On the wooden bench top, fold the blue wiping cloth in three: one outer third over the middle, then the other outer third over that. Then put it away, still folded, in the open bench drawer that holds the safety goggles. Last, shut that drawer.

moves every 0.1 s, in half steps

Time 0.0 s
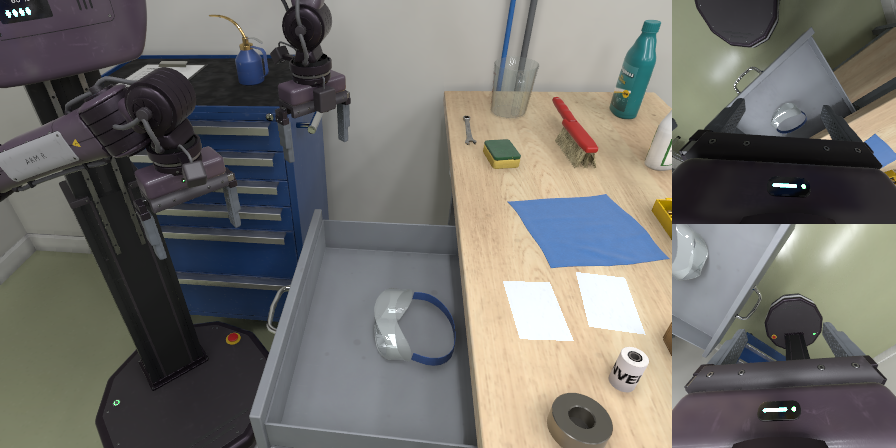C536 R444606392500600500420500440110e360583406 L488598446500600500580500560110e499493509

R497498501 L497498501500500500460
R496498500 L512492504502508501460
R491500500 L533484506504522502460
R485500499 L553476510505532503460
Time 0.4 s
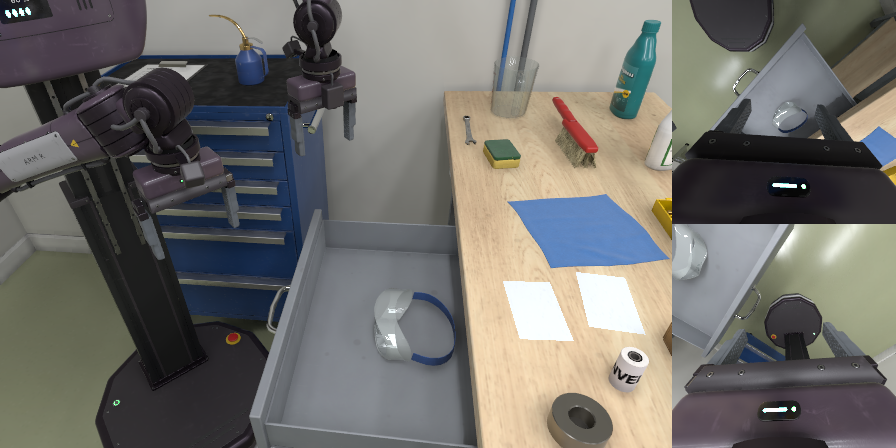C536 R443606392500600500420500440110e359583406 L493596447499600502586500550086e499493510

R479498498 L568470514507540504460
R472498494 L576468516510546503460
R466500491 L579466513512550502460
R462500491 L581464514512550502500
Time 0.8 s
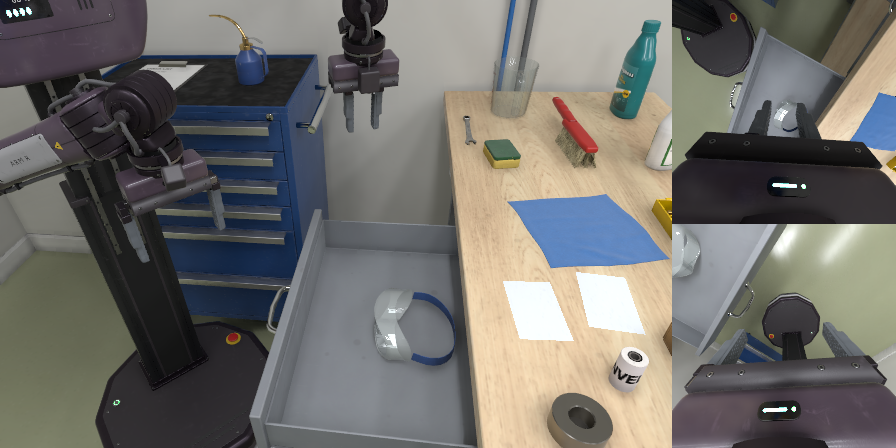C536 R437606390500600500420500440110e355584407 L511589450498599511599500517028e498486507

R459498492 L581464514512550499500
R456498493 L580464516510550498500
R455498494 L582466517510552498500
R454500493 L582466517511552497500
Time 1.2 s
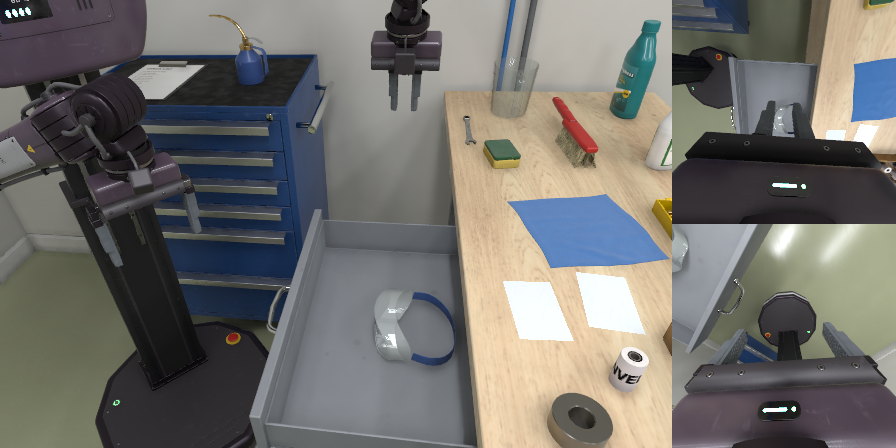C536 R428606389500600500420500440110e347584408 L530582453504598518597500477024e497477499

R455500492 L580464516512550495500
R457500491 L581464514510550494500
R459500492 L581464514510550494500
R463500494 L582466517509550491500
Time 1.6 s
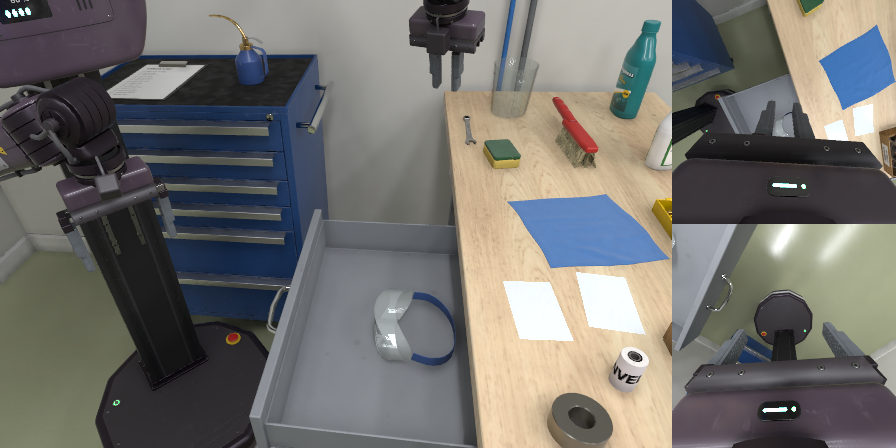C536 R419606386500600500420500440110e339585410 L549574456515596522582500442024e496471492

R465500493 L583466515507550490500
R471498496 L582464517507550490500
R477498497 L580464516507550490500
R483500498 L579464513506550489500
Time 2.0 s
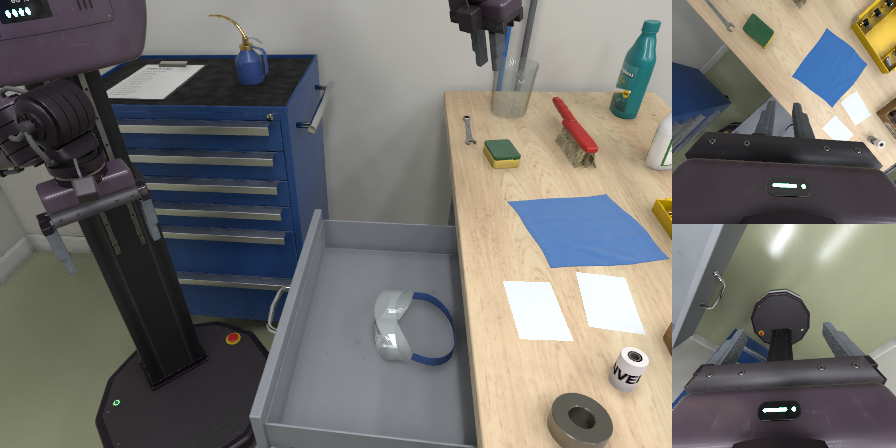C536 R414606385500600500420500440110e334584412 L566568460528594520558500418024e495468490

R489500499 L577466514506548489500
L568470514505542491500
L560472512502538492500
L550476509500532491500
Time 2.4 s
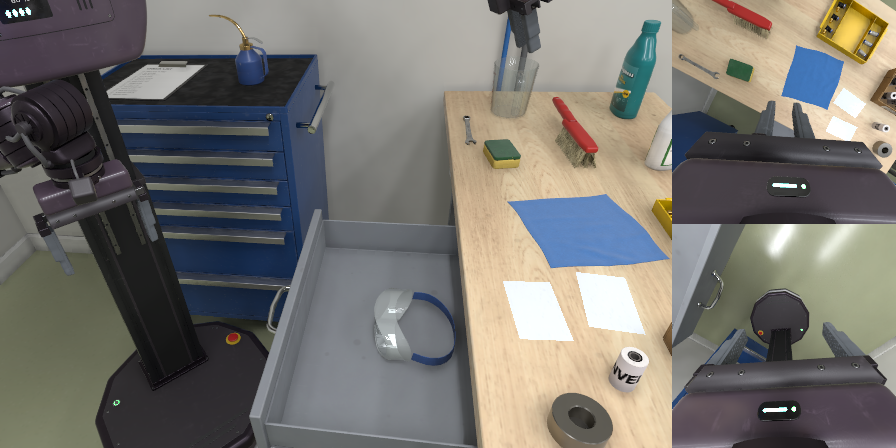C536 R413606385500600500420500440110e333584412 L584560463540591510524500403024e494468490

L539480507500526491500
L524486506500516496500
L507492504501506498500
hold
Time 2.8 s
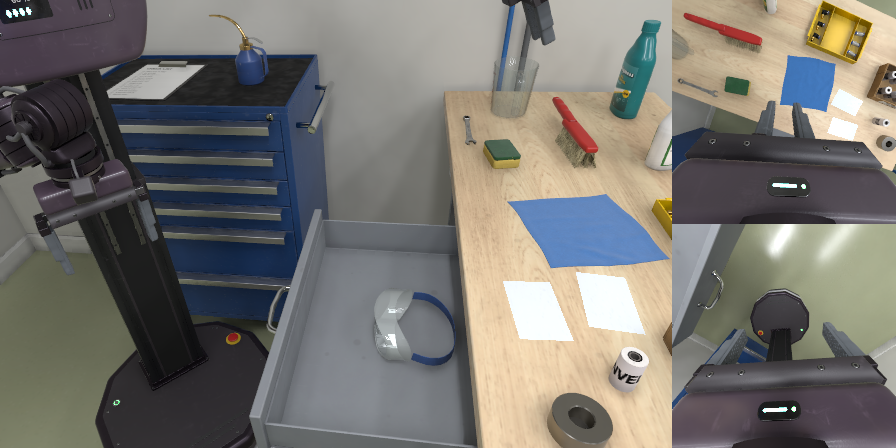C536 R413606385500600500420500440110e333584412 L589559464543590506514500401024e494468491

hold
hold
hold
L495498502
R495498502 L492496502e499496493
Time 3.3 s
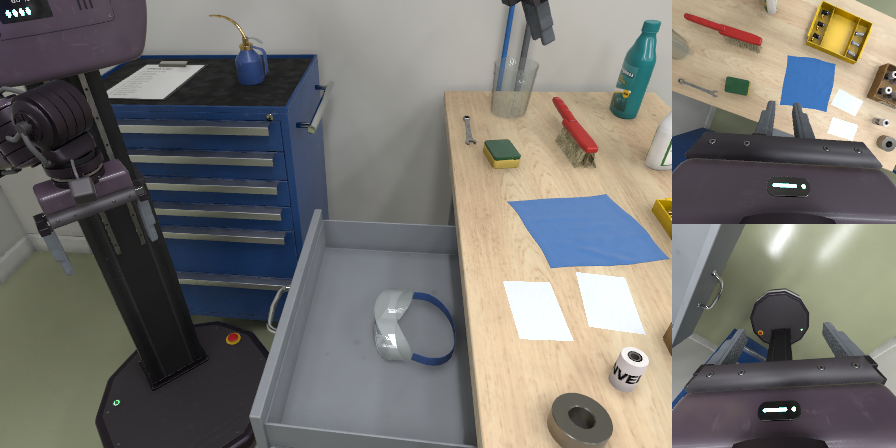C536 R413606385500600500420500440110e333584412 L588559463543590506514500401024e494468491

hold
hold
hold
hold
hold
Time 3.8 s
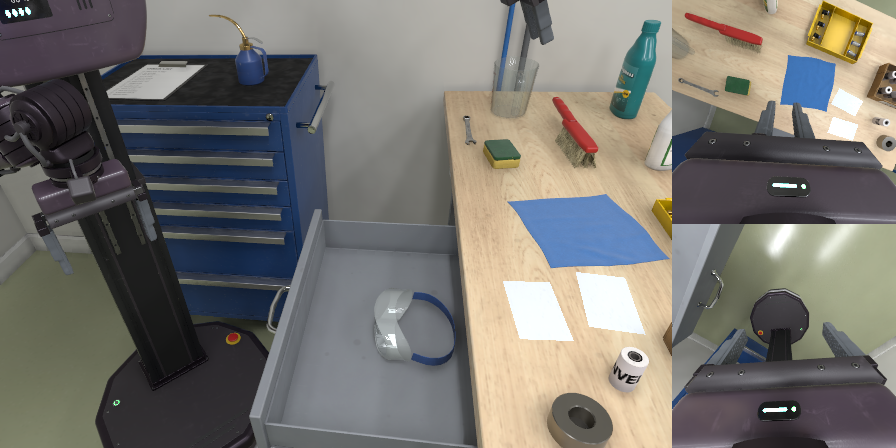C536 R413606385500600500420500440110e332584412 L588558464543590507514500401024e494467491

R497502501 L496502500
R497510501e504512500 L496508500e502514496
R496518500e504522500 L496516500e502524496
R496526500e504530500 L496524503e502530496
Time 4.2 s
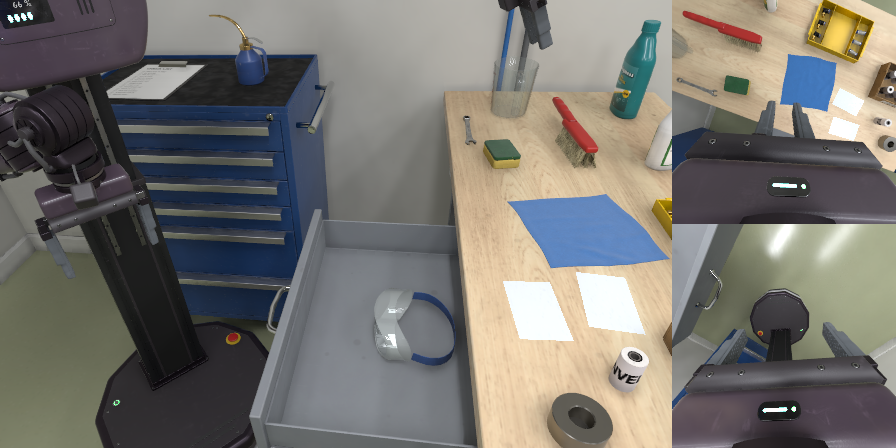C536 R413608385500600500420500440110e332586413 L588561464543590507514500401024e494470491

R497532501e505536498 L497530501e502536496
R497540501e504540497 L496538500e502542496
R497546501e503540499 L496544500e505546496
R497548501e500540500 L497546501e506546497
